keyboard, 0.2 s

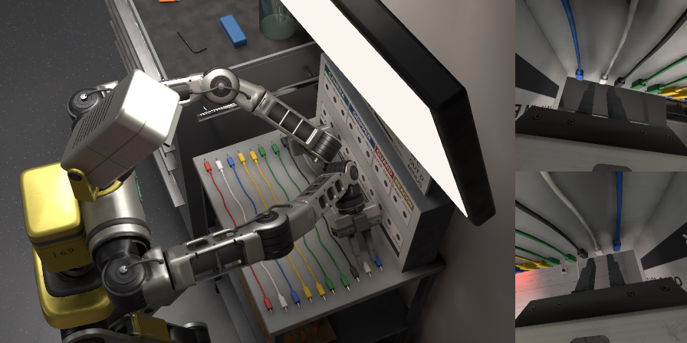R 237 1568 824, 28 67 -69, 93 0 38, 22. L 87 1569 1189, -28 67 69, -93 0 -38, 22. Base. Camera 1603, -1 83 56, 100 1 0

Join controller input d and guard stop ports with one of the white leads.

-
